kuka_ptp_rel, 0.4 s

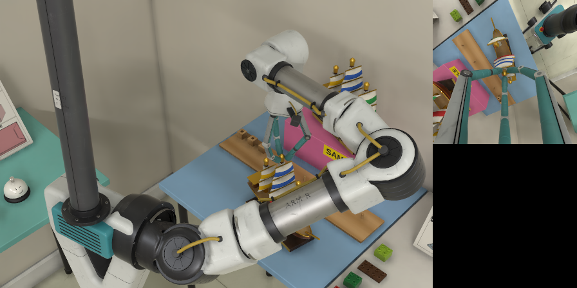R joints 137 49 -106 124 120 -89 -35, 474 -172 239, 0 0 -100, -28 96 0, 14, tips 0 -14 199, 11 6 199, -12 7 199. Torso joints 280. Base. Camera -501 -653 1230, 62 43 -66, 53 -84 -4

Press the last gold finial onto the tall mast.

GRIP(23.7)
SET_thumb({thumb_x 0.0, thumb_y -4.8, thumb_z 0.1})
SET_index({index_x 4.6, index_y 2.9, index_z 0.1})
SET_middle({middle_x -2.9, middle_y 1.1, middle_z 0.1})
